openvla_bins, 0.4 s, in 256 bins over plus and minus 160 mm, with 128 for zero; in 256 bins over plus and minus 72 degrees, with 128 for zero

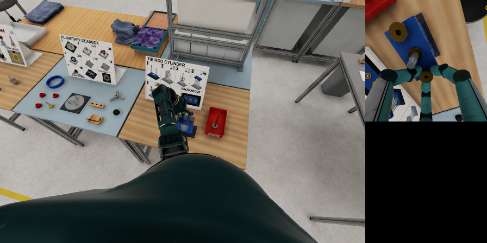R -27 -30 897, 0 50 87, -95 28 -15, 19, tips 0 -18 152, 15 9 152, -16 9 152. Base. Camera 1720, 0 -50 -87

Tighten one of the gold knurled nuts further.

128 129 128 128 128 128 2 128 109 138 150 142 146 106 141 145 128 128 128
